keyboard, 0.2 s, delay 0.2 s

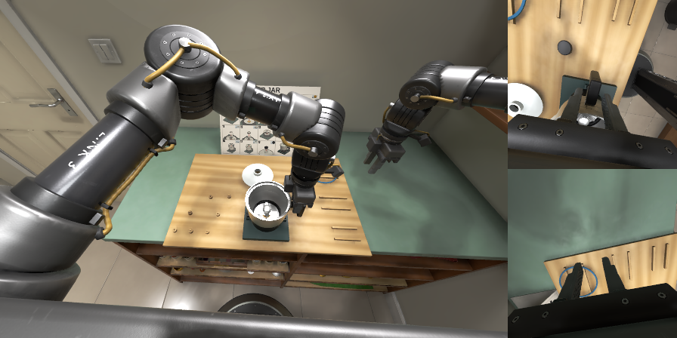R 400 476 423, 0 100 0, -4 0 -100, 34. L 126 487 282, 1 100 -1, -7 -1 -100, 34. Base. Camera 621, 0 76 65, 100 0 0

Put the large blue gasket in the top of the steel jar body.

L> a1 r17 w1
